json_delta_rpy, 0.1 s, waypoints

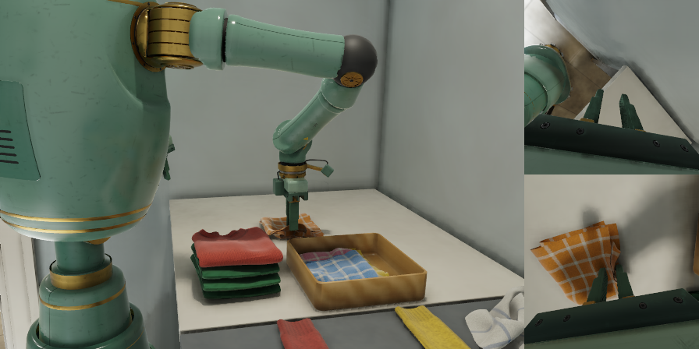R 350 -337 832, 1 -2 -100, -78 -63 0, 17. L 374 88 887, 31 0 -95, 91 -30 29, 30. Base. Camera -654 -786 1222, 86 46 -24, 47 -88 1

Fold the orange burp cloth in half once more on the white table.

{"right": {"position": {"x": -2.8, "y": -1.7, "z": 0.8}, "rotation": {"roll": 0.1, "pitch": -0.4, "yaw": 0.0}, "grip": 0.08}, "left": {"position": {"x": 0.2, "y": 0.0, "z": -0.1}, "rotation": {"roll": -0.3, "pitch": -0.2, "yaw": 0.0}}}
